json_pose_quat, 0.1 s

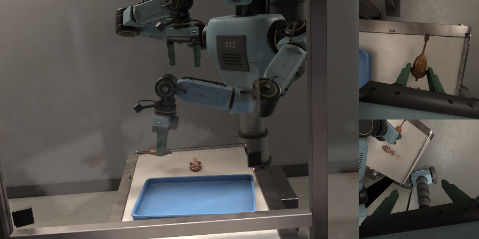R 325 -29 302, 0 0 -100, 0 -100 0, 110. L 534 45 60, 10 -14 -98, -82 -57 0, 41. Camera 1508 1162 547, -67 -70 -26, -71 70 -8
{"right": {"position": [0.325, -0.029, 0.302], "rotation": [0.000, -1.000, 0.000, 0.000], "gripper": 0.110}, "left": {"position": [0.534, 0.045, 0.060], "rotation": [0.040, 0.882, -0.463, 0.078], "gripper": 0.041}}

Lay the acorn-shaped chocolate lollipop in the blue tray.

{"left": {"position": [0.558, 0.088, 0.057], "rotation": [0.034, 0.916, -0.392, 0.081], "gripper": 0.035}}
